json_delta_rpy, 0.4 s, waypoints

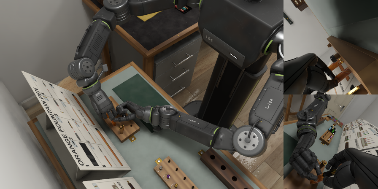R 572 -108 111, -9 5 -99, 7 100 4, 15, tips 12 26 104, 20 54 105, 6 53 105, -8 34 55, -18 33 50. L 556 -102 69, 96 -25 -14, 26 97 0, 0, tips 13 -32 105, 14 -47 105, 5 -37 62, -8 -34 56, -18 -33 50. Base. Camera 791 344 917, -37 -45 -81, -78 63 0

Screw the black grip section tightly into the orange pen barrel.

{"right": {"position": {"x": 1.3, "y": -0.7, "z": -0.7}, "rotation": {"roll": -0.3, "pitch": 0.1, "yaw": -1.6}, "grip": 0.06, "thumb": {"thumb_x": 0.0, "thumb_y": 4.8, "thumb_z": 0.4}, "index": {"index_x": 0.0, "index_y": -5.1, "index_z": -0.1}, "middle": {"middle_x": 0.0, "middle_y": -5.0, "middle_z": 0.0}, "ring": {"ring_x": 0.0, "ring_y": 0.0, "ring_z": -1.5}, "little": {"little_x": 0.1, "little_y": 0.0, "little_z": 0.1}}, "left": {"position": {"x": 5.3, "y": 0.1, "z": -0.3}, "rotation": {"roll": 0.0, "pitch": -0.1, "yaw": 0.2}, "thumb": {"thumb_x": -0.2, "thumb_y": -4.4, "thumb_z": -1.2}, "index": {"index_x": 0.9, "index_y": 6.7, "index_z": -2.3}, "middle": {"middle_x": 0.0, "middle_y": 0.1, "middle_z": 0.0}, "ring": {"ring_x": 0.0, "ring_y": 0.0, "ring_z": 0.1}, "little": {"little_x": 0.2, "little_y": 0.0, "little_z": 0.1}}, "base": {"forward": 0.4, "left": -0.2, "turn_left": 0.0}}
